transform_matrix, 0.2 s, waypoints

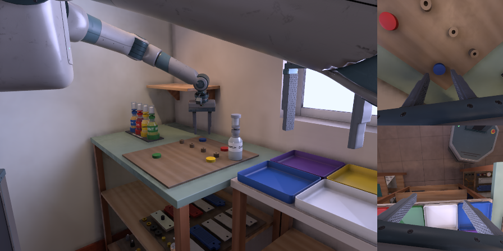R 541 -325 252, 0 0 -100, 0 100 0, 128. L 700 431 60, 10 17 -98, -87 48 0, 59. Base. Camera 133 -619 374, 41 88 -23, 90 -43 -3
right matrix: -1.000 0.000 -0.002 0.541 0.000 1.000 0.001 -0.325 0.002 0.001 -1.000 0.252; gripper: 0.128
left matrix: -0.475 -0.875 0.095 0.700 -0.858 0.484 0.173 0.431 -0.198 0.000 -0.980 0.060; gripper: 0.059
base: 0.000 0.000 0.000

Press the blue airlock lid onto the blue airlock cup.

right matrix: -1.000 0.000 -0.001 0.541 0.000 1.000 0.001 -0.324 0.001 0.001 -1.000 0.252
left matrix: -0.488 -0.868 0.090 0.700 -0.852 0.496 0.170 0.431 -0.193 0.006 -0.981 0.050
base: 0.000 0.000 -0.001
